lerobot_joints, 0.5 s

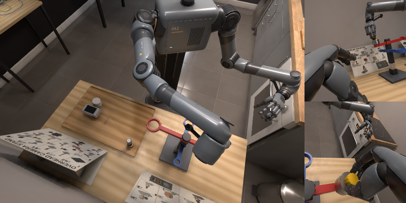R joints 80 25 -48 48 105 -92 -68, 650 -19 316, -4 -2 -100, -32 95 0, 22, tips 16 26 123, 25 66 125, 6 63 124, -13 40 65. L joints 7 19 39 95 93 -96 -43, 494 353 208, 15 -73 -67, -68 41 -60, 96, tips 17 13 122, 29 -106 123, 6 -107 125, -18 -107 121. Torso joints 745. Base. Camera 795 -291 976, -50 9 -86, 16 99 1
{"right_j1.pos": 80.4, "right_j2.pos": 24.7, "right_j3.pos": -48.0, "right_j4.pos": 48.5, "right_j5.pos": 104.6, "right_j6.pos": -92.3, "right_j7.pos": -68.2, "right_grip.pos": 23, "right_thumb_x.pos": 16.5, "right_thumb_y.pos": 25.8, "right_thumb_z.pos": 123.3, "right_index_x.pos": 25.2, "right_index_y.pos": 66.1, "right_index_z.pos": 125.1, "right_middle_x.pos": 5.6, "right_middle_y.pos": 62.7, "right_middle_z.pos": 124.1, "right_ring_x.pos": -13.1, "right_ring_y.pos": 40.3, "right_ring_z.pos": 65.4, "left_j1.pos": 6.6, "left_j2.pos": 18.9, "left_j3.pos": 38.8, "left_j4.pos": 95.1, "left_j5.pos": 93.5, "left_j6.pos": -96.2, "left_j7.pos": -42.6, "left_grip.pos": 100, "left_thumb_x.pos": 16.9, "left_thumb_y.pos": 12.7, "left_thumb_z.pos": 121.9, "left_index_x.pos": 29.1, "left_index_y.pos": -106.0, "left_index_z.pos": 123.5, "left_middle_x.pos": 5.6, "left_middle_y.pos": -106.9, "left_middle_z.pos": 124.6, "left_ring_x.pos": -18.0, "left_ring_y.pos": -107.0, "left_ring_z.pos": 121.0, "t1.pos": 744.8, "forward.pos": 0.0, "left.pos": 0.0, "turn_left.pos": 0.0}

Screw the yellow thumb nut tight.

{"right_j1.pos": 73.2, "right_j2.pos": 37.6, "right_j3.pos": -51.5, "right_j4.pos": 74.2, "right_j5.pos": 98.4, "right_j6.pos": -73.9, "right_j7.pos": -34.9, "right_grip.pos": 6, "right_thumb_x.pos": 19.6, "right_thumb_y.pos": 46.0, "right_thumb_z.pos": 117.9, "right_index_x.pos": 24.2, "right_index_y.pos": 51.8, "right_index_z.pos": 120.8, "right_middle_x.pos": 5.6, "right_middle_y.pos": 55.7, "right_middle_z.pos": 121.2, "right_ring_x.pos": -13.2, "right_ring_y.pos": 40.3, "right_ring_z.pos": 59.4, "left_j1.pos": 6.5, "left_j2.pos": 18.9, "left_j3.pos": 38.8, "left_j4.pos": 95.2, "left_j5.pos": 93.5, "left_j6.pos": -96.2, "left_j7.pos": -42.6, "left_grip.pos": 100, "left_thumb_x.pos": 16.8, "left_thumb_y.pos": 12.7, "left_thumb_z.pos": 122.0, "left_index_x.pos": 29.1, "left_index_y.pos": -106.0, "left_index_z.pos": 123.5, "left_middle_x.pos": 5.6, "left_middle_y.pos": -106.9, "left_middle_z.pos": 124.6, "left_ring_x.pos": -18.0, "left_ring_y.pos": -107.0, "left_ring_z.pos": 121.0, "t1.pos": 744.5, "forward.pos": 0.0, "left.pos": 0.0, "turn_left.pos": 0.0}
